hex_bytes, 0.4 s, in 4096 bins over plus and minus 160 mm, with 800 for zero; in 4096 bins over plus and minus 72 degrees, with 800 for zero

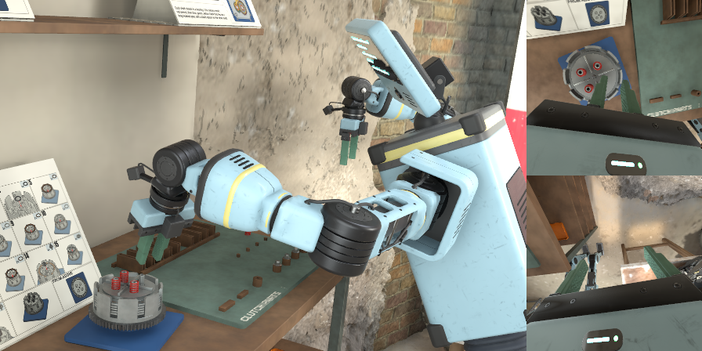R 292 411 2008, 0 100 0, 35 0 94, 100. L -171 459 1197, -25 93 28, 73 -1 68, 25. Base. Camera 602, 2 24 97, 100 -9 0

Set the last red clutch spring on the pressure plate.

80080080080080080016DA00BEC89F85E77B6D8BFE800800800
